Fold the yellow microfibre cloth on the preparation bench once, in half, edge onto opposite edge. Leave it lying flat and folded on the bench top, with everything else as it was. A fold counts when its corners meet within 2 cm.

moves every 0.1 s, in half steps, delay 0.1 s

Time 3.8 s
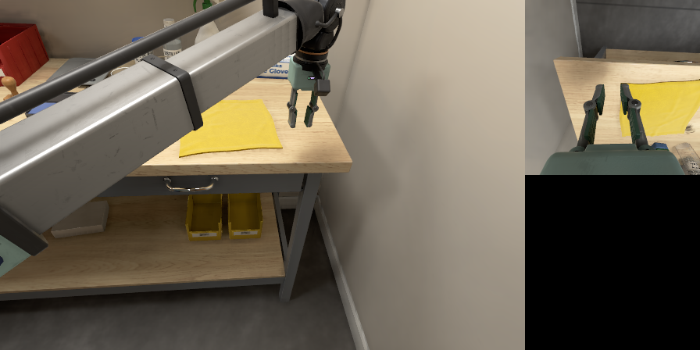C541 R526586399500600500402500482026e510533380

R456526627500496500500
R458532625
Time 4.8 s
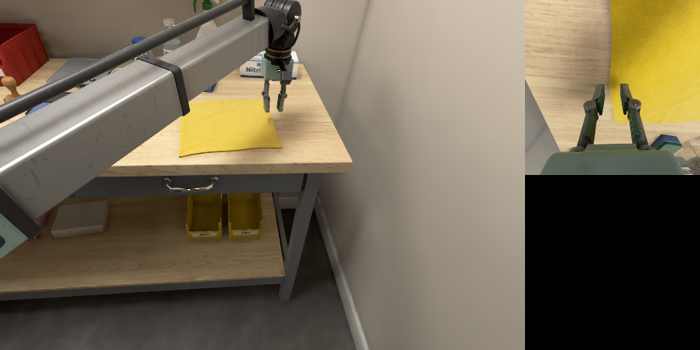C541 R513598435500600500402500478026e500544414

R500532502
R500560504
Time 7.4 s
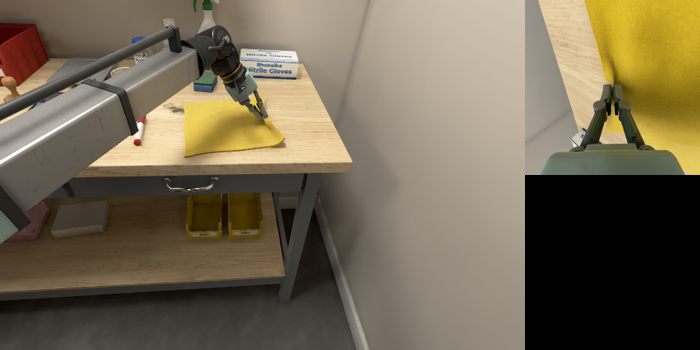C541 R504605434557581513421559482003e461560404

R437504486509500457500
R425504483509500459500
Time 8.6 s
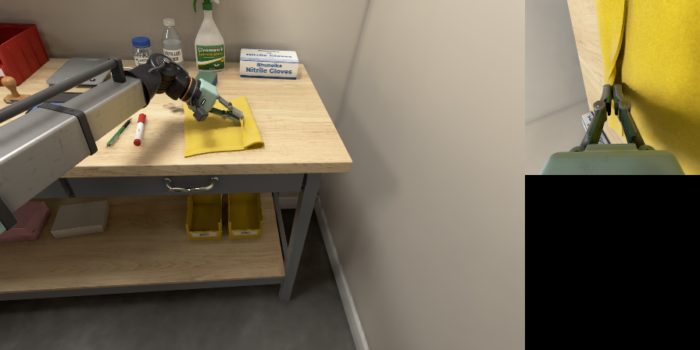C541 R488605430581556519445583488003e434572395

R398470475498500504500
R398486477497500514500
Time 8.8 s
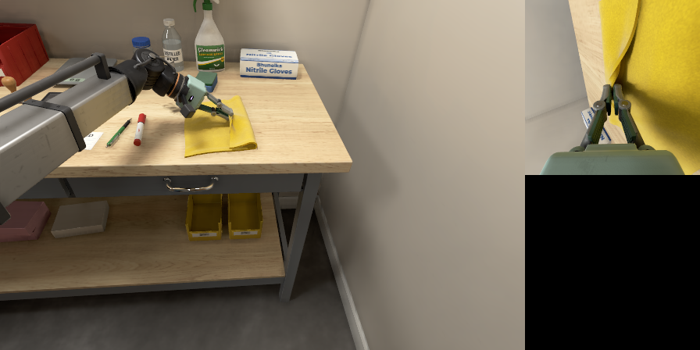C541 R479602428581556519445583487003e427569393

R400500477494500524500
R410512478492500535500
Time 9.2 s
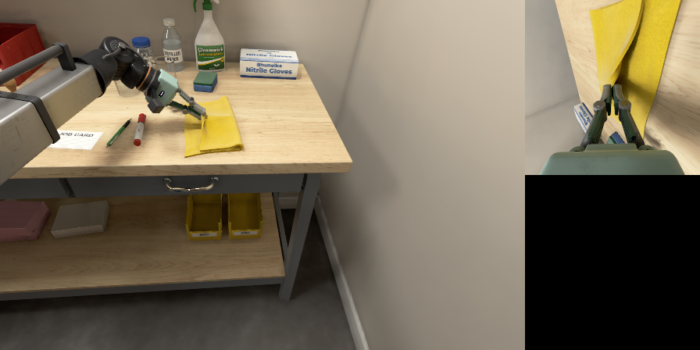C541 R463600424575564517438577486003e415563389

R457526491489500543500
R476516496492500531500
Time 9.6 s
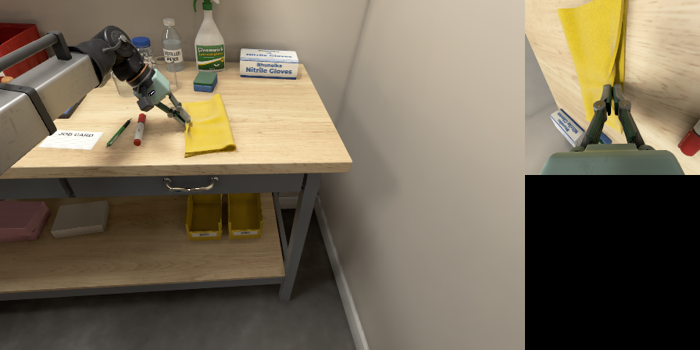C541 R453604422557581513421558482003e416559390

R500502500
R500502500500500502500
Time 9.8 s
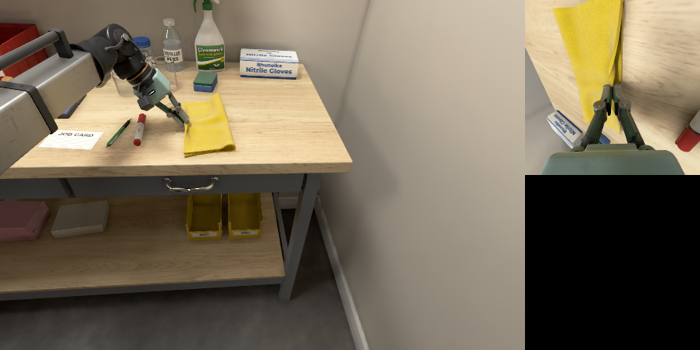C541 R452604421554584512419555481003e417558390

hold
hold
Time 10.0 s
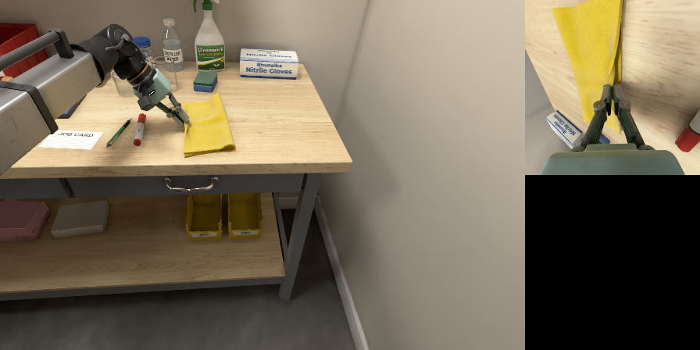C541 R452605421553584512418555481003e417558390

R500498500498500504540
R500496500499500508540
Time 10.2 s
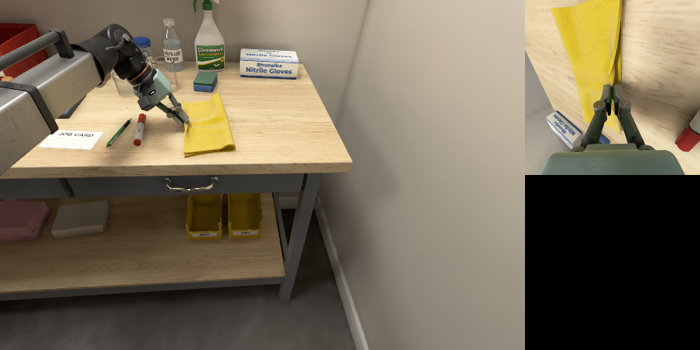C541 R452605421553584512418554481003e417558390

R500490500497500512540
R496478498497500516540
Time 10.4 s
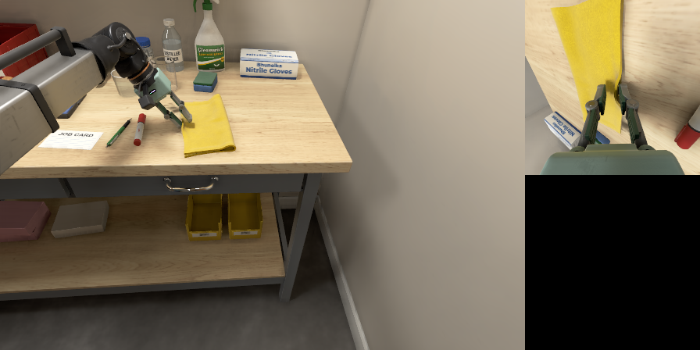C541 R452604421551585512417552481034e418557390

R488450499494500526540
R482420495492500535535
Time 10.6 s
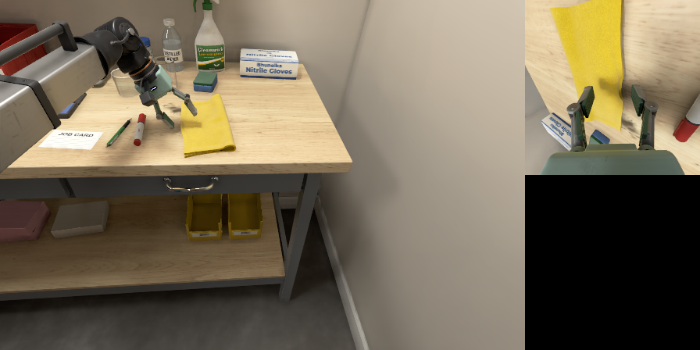C541 R452603421548587511415549480061e420555391

R484394497491500541500
R490380497491500543500
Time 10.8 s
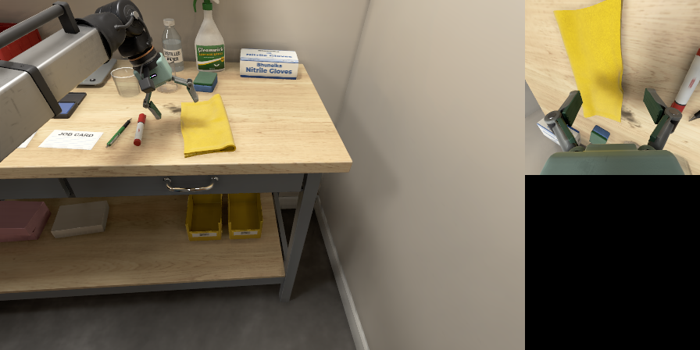C541 R450594421536593508409537479096e423547392

R498380500491500543500
R502392500491500539500
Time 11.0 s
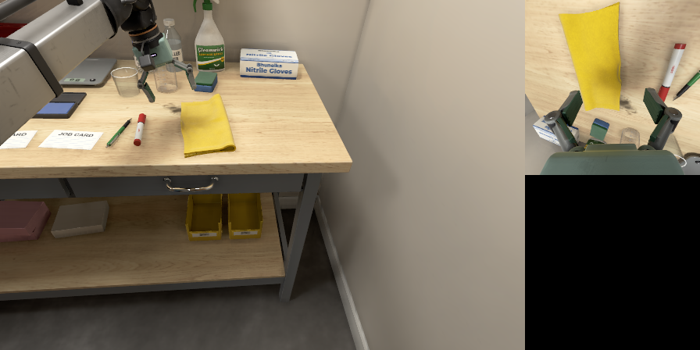C541 R449583421524597506405524478096e428536393

R502428500494500526500
R502466500
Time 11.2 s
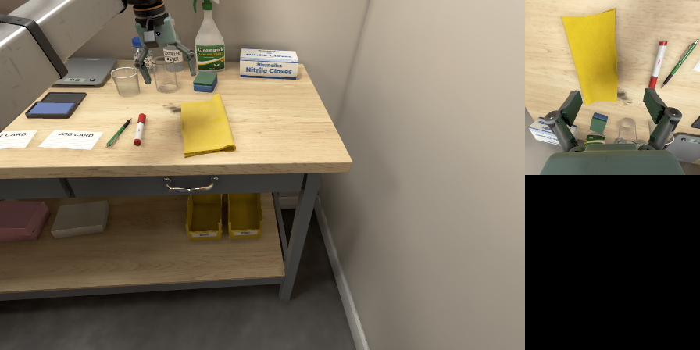C541 R449574421512599503403513478096e434526395

hold
hold
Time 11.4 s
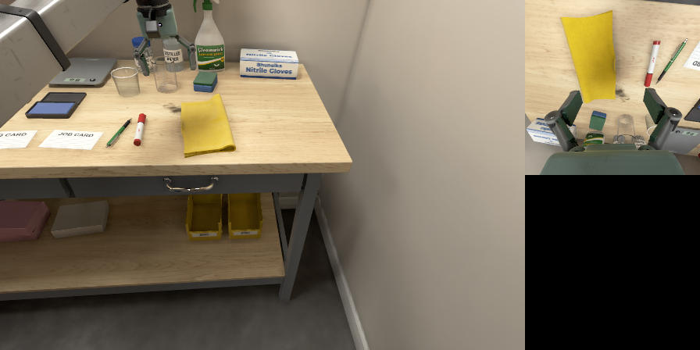C541 R449572421509600502403509477096e437522396

hold
hold
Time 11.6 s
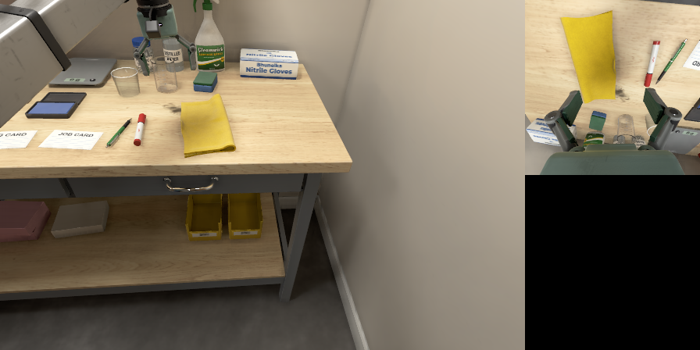C541 R449572421509600502403509478096e437522396

hold
hold
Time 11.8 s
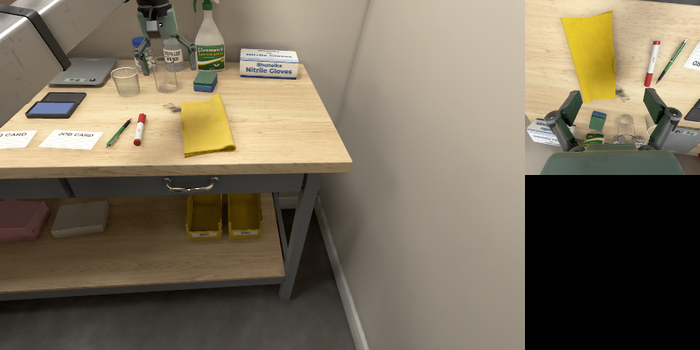C541 R449572421509600502403509478096e437522396

hold
hold
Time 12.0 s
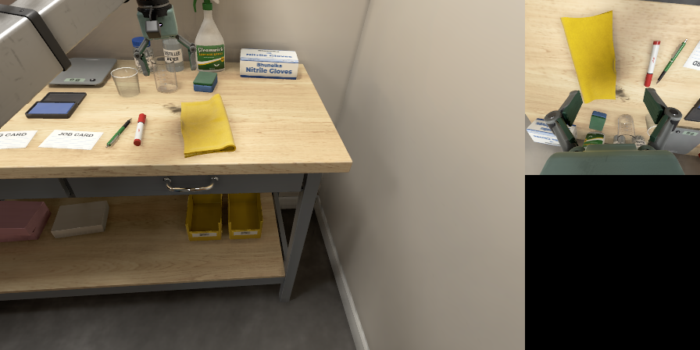C541 R449572421509600502403509478096e437522396

hold
hold
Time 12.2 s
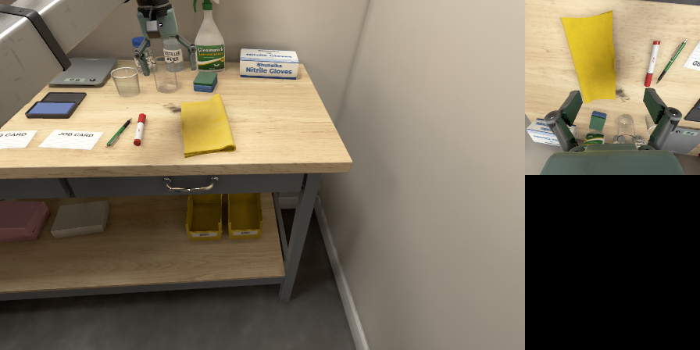C541 R449572421509600502403509478096e437522396

done
